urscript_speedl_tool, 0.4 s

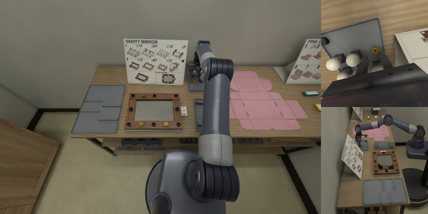R 247 652 677, 0 100 0, -100 0 -7, 37. Base. Camera 1515, 0 85 53, 100 0 0

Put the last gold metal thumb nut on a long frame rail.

speedl(in_tool([0.004, 0.007, 0.074, 0.00, 0.00, 0.00]), a=5)
rq_move(170)
set_base([0.000, 0.000, 0.000])
